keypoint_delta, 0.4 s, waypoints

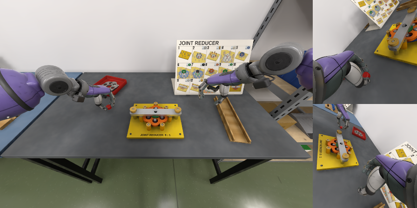R 223 297 327, 0 100 1, -70 -1 71, 45, tips 14 17 124, 24 77 126, 6 77 125, -10 40 66. L -232 362 348, 0 100 0, -50 0 -86, 16, tips 16 -32 124, 24 -62 125, 7 -63 125, -10 -42 56. Base. Head 0 45. Camera 418, 0 71 71, 100 0 0

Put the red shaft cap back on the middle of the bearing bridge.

R500500500t500500500i500500500m500500500r500500500 L568460487506500513492500488t501482495i498509497m499510496r500499500 E501500
